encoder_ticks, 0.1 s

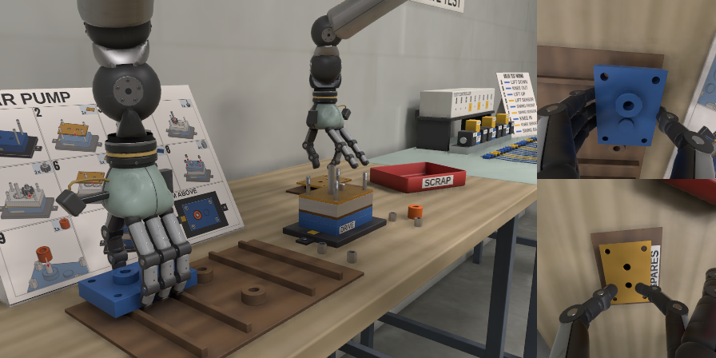R joints 83 19 -123 53 -56 15 -49, 644 -236 70, 0 0 -100, -100 1 0, 24, tips 0 -22 145, 23 103 129, 0 20 147, -23 102 129. L joints 81 57 -123 89 -49 -4 -60, 470 415 35, 1 -1 -100, 100 -2 1, 78, tips 0 49 145, 23 -46 147, 0 -46 147, -23 -46 147. Torso joints 926. Base. Camera -32 737 287, 65 -73 -21, -75 -66 -1
2990,2261,644,2648,1409,2219,1493,24,0,-22,145,23,103,129,0,20,147,-23,102,129,2972,2702,649,3057,1491,2003,1369,78,0,49,145,23,-46,147,0,-46,147,-23,-46,147,926,0,0,2048

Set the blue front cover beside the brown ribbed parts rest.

2990,2261,644,2648,1409,2219,1492,24,0,-23,145,23,103,129,0,20,146,-23,102,129,2971,2702,649,3058,1491,2002,1370,63,0,14,139,23,-28,145,0,-26,145,-23,-26,145,927,0,0,2048
